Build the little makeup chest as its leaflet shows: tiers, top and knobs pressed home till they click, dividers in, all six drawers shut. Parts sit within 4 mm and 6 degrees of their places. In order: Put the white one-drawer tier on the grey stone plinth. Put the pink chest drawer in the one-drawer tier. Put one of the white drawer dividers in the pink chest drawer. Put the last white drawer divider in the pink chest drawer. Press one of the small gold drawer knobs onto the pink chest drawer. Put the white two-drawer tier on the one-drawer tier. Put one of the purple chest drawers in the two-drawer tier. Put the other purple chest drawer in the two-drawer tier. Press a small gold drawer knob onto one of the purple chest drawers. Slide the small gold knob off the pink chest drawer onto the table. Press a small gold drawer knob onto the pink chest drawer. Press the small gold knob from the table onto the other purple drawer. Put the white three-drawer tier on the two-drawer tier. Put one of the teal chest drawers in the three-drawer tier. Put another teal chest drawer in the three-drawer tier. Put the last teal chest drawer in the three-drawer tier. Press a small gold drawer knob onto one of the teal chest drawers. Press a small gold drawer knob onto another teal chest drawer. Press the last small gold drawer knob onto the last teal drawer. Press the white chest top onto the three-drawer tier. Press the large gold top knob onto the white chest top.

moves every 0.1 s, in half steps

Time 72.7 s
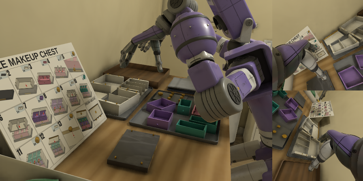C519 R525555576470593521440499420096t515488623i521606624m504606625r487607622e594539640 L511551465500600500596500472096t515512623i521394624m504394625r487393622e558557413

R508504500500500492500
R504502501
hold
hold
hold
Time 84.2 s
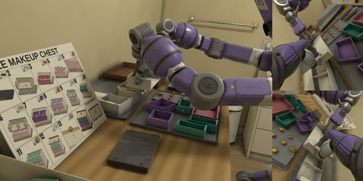C519 R524577551480598507471501404006t515537624i520558625m505558625r488558622e605550588 L511577511480598507469500405006t515464624i522444626m505443625r487444622e559563446

B500503500
B500505500
B498510500
B496514500
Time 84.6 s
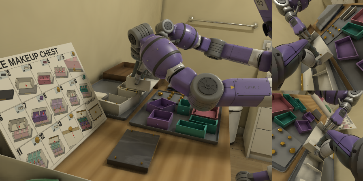C519 R523578549480598506471500404006t515537624i520558625m505558625r488558622e604550586 L510577509480598506469500405006t515464624i522444626m505443625r487444622e558563444

B494518500
B493520500
B493524500
B492526500
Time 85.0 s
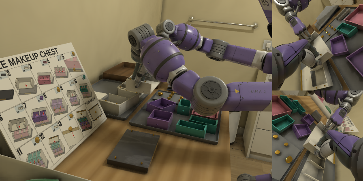C519 R523578539480598506471500404006t515537624i520558625m505558625r488558622e604550577 L510577499480598506469500405006t515464624i522444626m505443625r487444622e558563435

B492529500
B491531500
B490534499
B490536499
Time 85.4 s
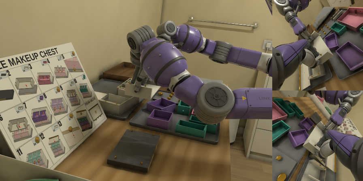C519 R523578527480598506471500404006t515537624i520558625m505558625r488558622e604550564 L510578487480598507469500405006t515464624i522444626m505443625r487444622e558563421

B490538500
B489538500
B489539500
B489539500
